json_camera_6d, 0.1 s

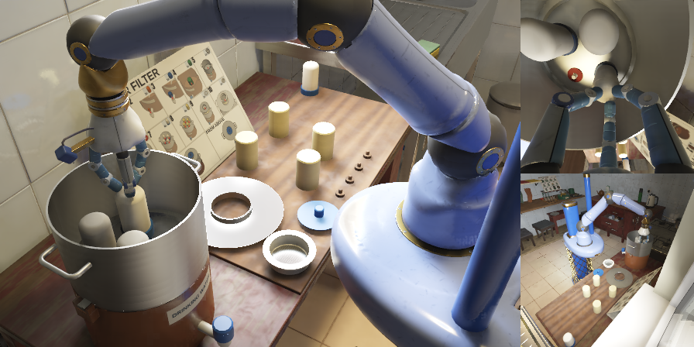R -224 17 844, 1 78 63, -39 -57 72, 17, tips 0 -16 146, 16 7 147, -11 12 146. Base. Camera 805, -1 -79 -62
{"arm": {"position": [-0.224, 0.017, 0.844], "rotation": [-0.919, 0.253, -0.303, -0.395, -0.574, 0.717], "gripper": 0.017, "thumb": [0.000, -0.016, 0.146], "index": [0.016, 0.007, 0.147], "middle": [-0.011, 0.012, 0.146]}, "base": [0.000, 0.000, 0.000]}

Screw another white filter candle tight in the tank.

{"arm": {"position": [-0.223, 0.023, 0.846], "rotation": [-0.920, 0.254, -0.297, -0.390, -0.569, 0.724], "gripper": 0.015, "thumb": [0.000, -0.016, 0.146], "index": [0.014, 0.011, 0.147], "middle": [-0.012, 0.004, 0.146]}, "base": [0.000, 0.000, 0.000]}
